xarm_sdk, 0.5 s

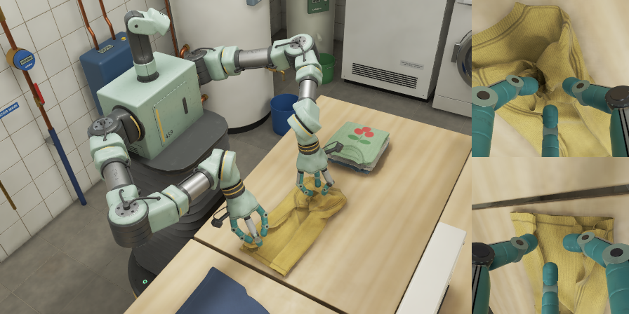R 505 -173 877, 42 -7 -90, -68 64 -36, 31, tips 0 -24 146, 20 12 147, -20 12 147. L 564 76 876, 18 0 -98, 98 -12 18, 30, tips 0 23 146, 20 -12 146, -20 -11 147. Base. Camera 1004 -841 1900, -47 59 -65, 82 56 -9
right.set_servo_cartesian([505.3, -173.3, 877.2, -158.1, 12.9, -128.4])
right.set_gripper_position(188)
right.move_thumb(0.0, -23.9, 146.4)
right.move_index(20.3, 12.0, 146.8)
right.move_middle(-20.5, 11.8, 147.0)
left.set_servo_cartesian([564.3, 75.8, 876.1, 169.6, -1.3, 83.3])
left.set_gripper_position(180)
left.move_thumb(0.0, 23.3, 146.4)
left.move_index(20.1, -11.7, 146.1)
left.move_middle(-19.7, -11.3, 146.7)
base.move(0.0, 0.0, 0.0)

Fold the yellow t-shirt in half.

right.set_servo_cartesian([491.6, -170.9, 877.0, -167.1, 15.3, -151.0])
right.move_thumb(0.0, -24.0, 146.4)
right.move_index(20.4, 12.1, 146.8)
right.move_middle(-20.5, 12.0, 146.9)
left.set_servo_cartesian([570.7, 76.7, 866.1, 177.7, -0.5, 80.0])
left.move_thumb(0.0, 23.4, 146.4)
left.move_index(20.2, -11.6, 146.1)
left.move_middle(-19.0, -11.2, 146.6)
